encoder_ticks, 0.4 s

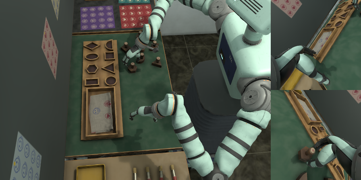R joints 56 69 -60 120 61 -67 72, 491 -197 51, 0 0 -100, 94 34 0, 46, tips 13 10 104, 18 68 105, 3 69 105. L joints 45 52 -28 129 79 -110 81, 473 173 137, 0 0 -100, -97 26 0, 81, tips 13 10 103, 18 -89 104, 3 -90 106. Torso joints 206. Base. Camera 581 623 1095, -7 -53 -85, -100 9 3
2680,2831,1365,3418,2740,1288,2872,46,13,10,104,18,68,105,3,69,105,2559,2644,1732,3515,2950,799,2969,81,13,10,103,18,-89,104,3,-90,106,206,0,0,2048

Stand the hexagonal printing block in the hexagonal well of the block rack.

2684,2818,1364,3427,2737,1267,2893,46,13,10,104,18,69,105,3,69,105,2558,2644,1732,3515,2950,800,2969,81,13,11,104,18,-89,104,3,-90,106,206,0,0,2048
